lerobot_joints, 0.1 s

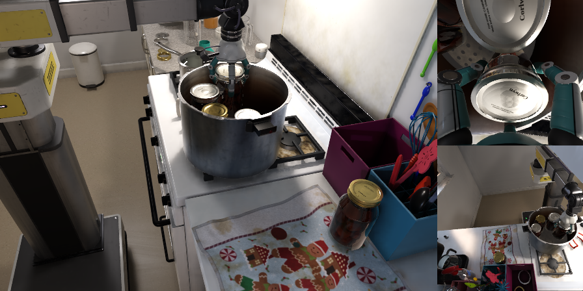R joints -92 138 136 0 -89 -76, 25 717 1124, 0 1 -100, -98 21 0, 82, tips 0 -50 146, 40 28 147, -41 23 146. Torso joints 890. Camera 871 439 1627, -73 21 -65, 27 96 1
{"j1.pos": -92.0, "j2.pos": 137.5, "j3.pos": 136.0, "j4.pos": 0.1, "j5.pos": -89.5, "j6.pos": -75.9, "grip.pos": 57, "thumb_x.pos": 0.0, "thumb_y.pos": -50.2, "thumb_z.pos": 146.2, "index_x.pos": 40.4, "index_y.pos": 27.6, "index_z.pos": 146.5, "middle_x.pos": -41.4, "middle_y.pos": 22.8, "middle_z.pos": 146.3, "t1.pos": 890.5}

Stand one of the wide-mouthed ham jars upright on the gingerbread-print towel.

{"j1.pos": -92.0, "j2.pos": 137.7, "j3.pos": 136.3, "j4.pos": 0.1, "j5.pos": -89.4, "j6.pos": -75.8, "grip.pos": 47, "thumb_x.pos": 0.0, "thumb_y.pos": -16.1, "thumb_z.pos": 136.9, "index_x.pos": -1.0, "index_y.pos": -0.7, "index_z.pos": 127.5, "middle_x.pos": -0.4, "middle_y.pos": -0.2, "middle_z.pos": 128.3, "t1.pos": 918.8}
